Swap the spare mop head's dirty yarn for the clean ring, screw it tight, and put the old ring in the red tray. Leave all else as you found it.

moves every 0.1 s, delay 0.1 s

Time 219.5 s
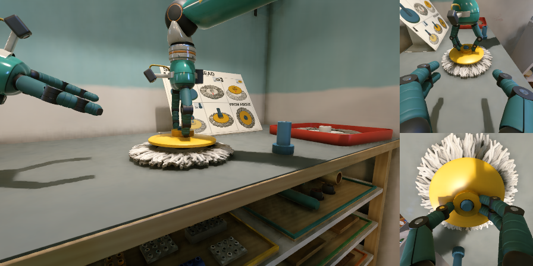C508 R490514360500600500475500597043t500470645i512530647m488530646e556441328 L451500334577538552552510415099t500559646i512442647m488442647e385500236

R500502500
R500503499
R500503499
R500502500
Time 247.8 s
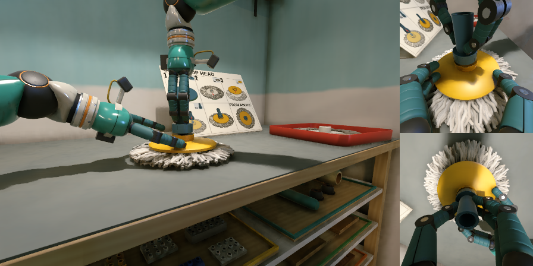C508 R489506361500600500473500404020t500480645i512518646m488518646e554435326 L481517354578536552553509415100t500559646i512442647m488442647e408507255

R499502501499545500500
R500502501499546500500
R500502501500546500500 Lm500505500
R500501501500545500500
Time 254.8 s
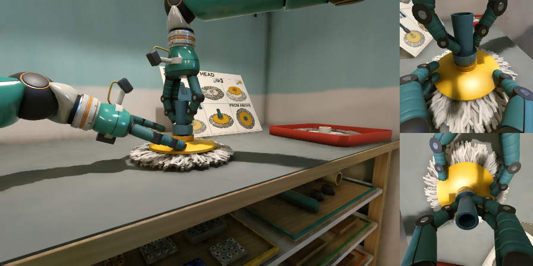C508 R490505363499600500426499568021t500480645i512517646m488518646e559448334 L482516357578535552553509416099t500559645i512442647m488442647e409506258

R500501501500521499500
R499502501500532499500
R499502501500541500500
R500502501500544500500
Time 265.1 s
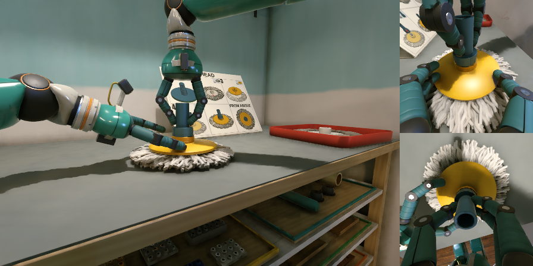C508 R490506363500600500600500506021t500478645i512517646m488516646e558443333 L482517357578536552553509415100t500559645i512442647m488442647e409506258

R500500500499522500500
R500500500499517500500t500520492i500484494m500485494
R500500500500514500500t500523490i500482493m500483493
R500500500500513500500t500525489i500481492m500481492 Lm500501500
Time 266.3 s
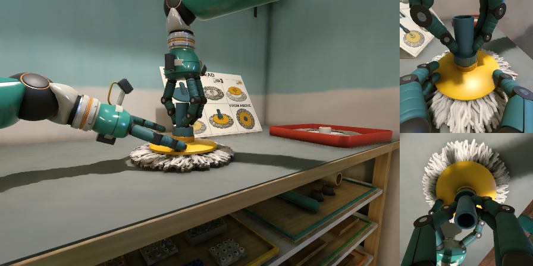C508 R490506363500600500580500441020t500478645i512516646m488515646e558442332 L482517357578536552552509415100t500559646i512442647m488442647e409506258

R499500500500514500500t500524489i500481492m500482492 Lm500501500
R499500500500513500500t500519492i500485494m500486494
R499500501499513500500t500520492i500484494m500485494
R499500501499513500500t500523491i500482493m500483493
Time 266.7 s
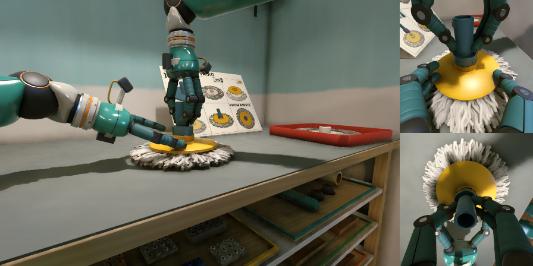C508 R490506363500600500567500425021t500478645i512516646m488516646e558441332 L482516357578536552552509415100t500559645i512442647m488442647e409506258

R499500500500513500500t500520492i500484494m500485494
R500500500500513500500
R500500500500513500500t500523490i500482492m500483492 Lm500501500
R499500500500513500500t500526488i500480491m500481491e501501501 Lm500501500
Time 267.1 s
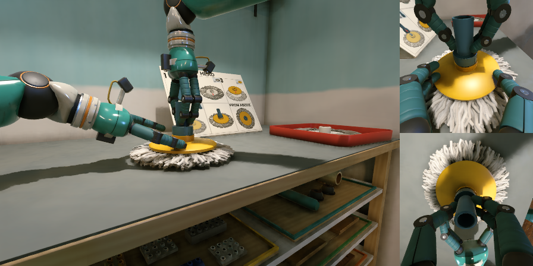C508 R490506363500600500548500412021t500478645i512516646m488516646e557440332 L482516357578536552553509415100t500559645i512442647m488442646e409506258

R499500500500513500500t500524490i500482492m500482492 Lm500500501
R499500501500513500500t500526488i500480491m500481491 Lm500500501
R499500501500513500500t500528487i500479491m500479491
R499500501500513501500
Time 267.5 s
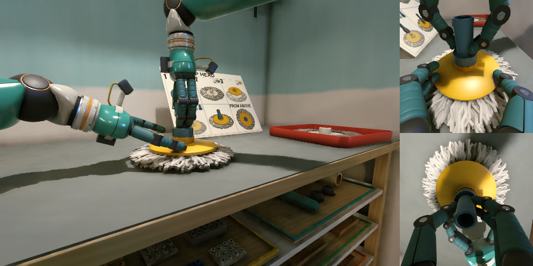C508 R490507363500600500530500405020t500478645i512516646m488515646e557441332 L482517357578536552553509415100t500559645i512442647m488442647e409506258

R499500501500513501500
R499499500500514500500 Lm500500499
R499499500500513500500
R500501501500509500500t500526487i500480491
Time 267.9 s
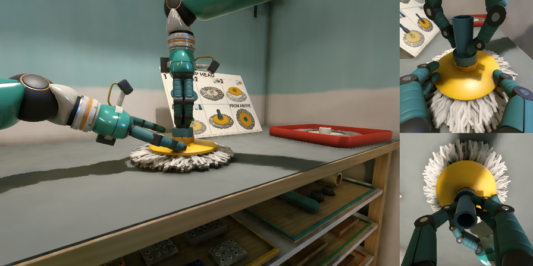C508 R490506363500600500511500401015t500481644i512513645m488513645e557440331 L482517357578536552553509415100t500559645i512442647m488442647e409506258

R500503501499506500500 Lm500501500
R500505501499505500500
R500506500500504500500 L500512500m500501501
R500507500500504499500
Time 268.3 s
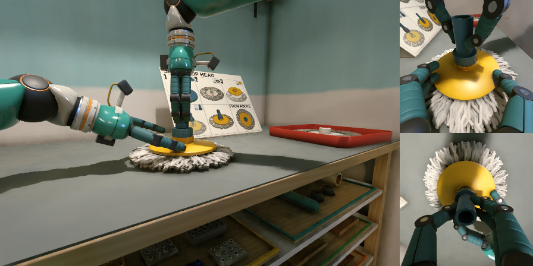C508 R490505363499600500502500400015t500481644i512513645m488513645e557440331 L481517357578536552553509415100t500559645i512442647m488441646e409506258

R500507500500506499500
R500507501500509500500e501504501
R500507501500512500500 L501512501
R500507501500513500500
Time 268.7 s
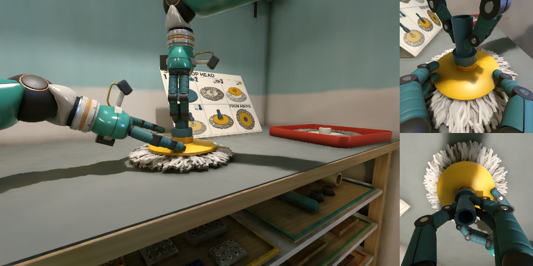C508 R489505363499600500491500400015t500481644i512513645m488513645e557440331 L481517357578536552552509415100t500559645i512442647m488440646e409507258

R500501502500498500500
hold
R500503501
hold
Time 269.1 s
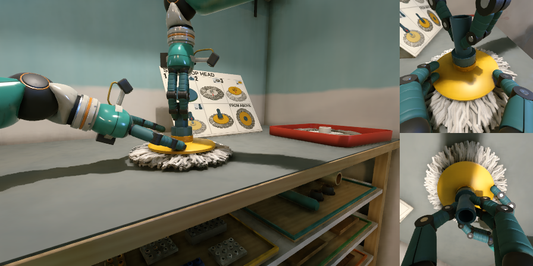C508 R489503363499600500490500401015t500481644i512513645m488513645e557439331 L482517357578536552553509415101t500559645i512442647m488440646e409506258

hold
hold
hold
hold
hold
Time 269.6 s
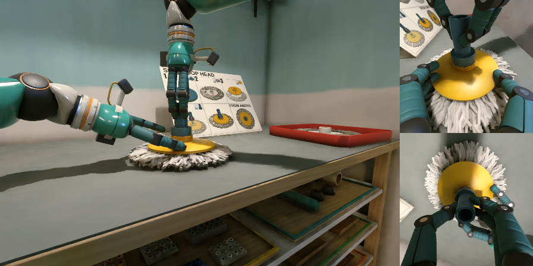C508 R489503363499600500490500401015t500480644i512512645m488513645e557439331 L482517357577536552553510415101t500559645i512442647m488440646e409506258

hold
hold
hold
hold
hold
hold
hold
hold
hold
hold
hold
hold
hold
hold
hold
hold
hold
hold
hold
hold
hold
hold
hold
hold
hold
hold
hold
hold
L500512501
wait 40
R500501501500500500500
hold
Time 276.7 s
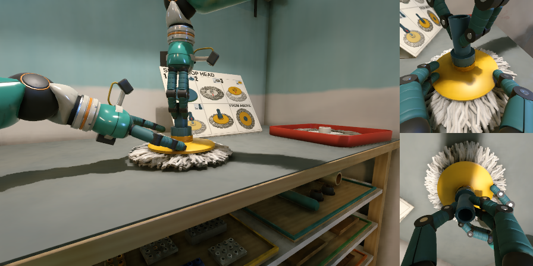C508 R489502363498600500490500401015t500481644i512512645m488513645e557439331 L482517357577536552553510415101t500559645i512442647m488440646e409506258

hold
hold
L500512500
hold
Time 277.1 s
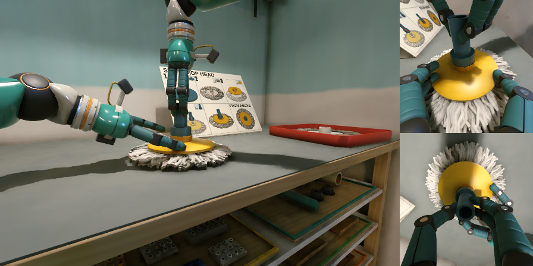C508 R489501363498600500490500401015t500481644i512512645m488513645e557439331 L482517357577536552552510415101t500559645i512442647m488440646e409506258

hold
Rt500524489i500484493m500484493
Rt500510497i500496498m500496498
Rt500497501i500506501m500506501
Rt500492501i500511501m500511501
Rt500487501i500516501m500516501
Rt500490501i500512501m500512501
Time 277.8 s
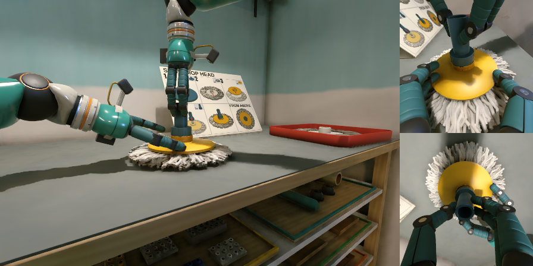C508 R489501363498600501490500401024t500476645i512517645m488518646e557439331 L482517357577536552552510415100t500559645i512442647m488441646e409506258

Rt500496501i500508501 L499512501
Rt500501500
hold
Rm500501500 L498512500
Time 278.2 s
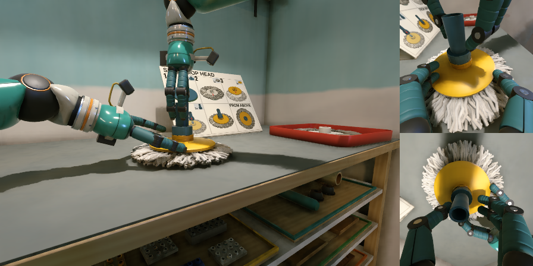C508 R489503363498600500490500401046t500466646i512529647m488529647e557439331 L482517357577536553552513415100t500559645i512442647m488440646e409506258

hold
hold
L498512501
hold
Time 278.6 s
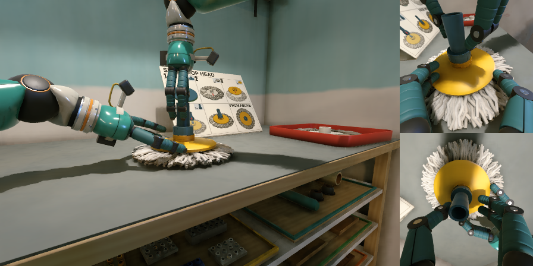C508 R489503363498600500490500400046t500467646i512529647m488530647e557439331 L482518357577536553552514415101t500559645i512442647m488440646e409507258

hold
hold
hold
Lt500499500
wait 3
Rt500501500i500503500m500502500 L499511501
